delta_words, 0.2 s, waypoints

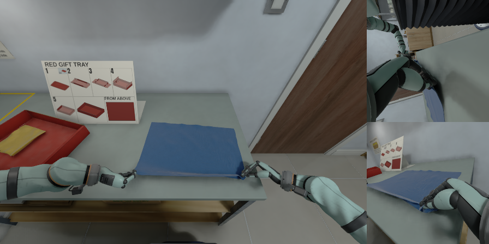R 224 513 211, -84 52 -11, -18 -7 98, 0, tips 9 41 104, 18 39 104, 1 42 107. L -190 512 216, 38 70 61, -88 5 48, 0, tips 11 -41 103, 18 -37 104, 2 -38 105. Base. Head 0 36. Camera 1317, 0 73 69, 100 0 0

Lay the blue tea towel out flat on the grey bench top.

R left 1 near 7t506521491i497487493m503489494 L down 1 near 1t504484492i497510495m502507496 B500500500 E501501
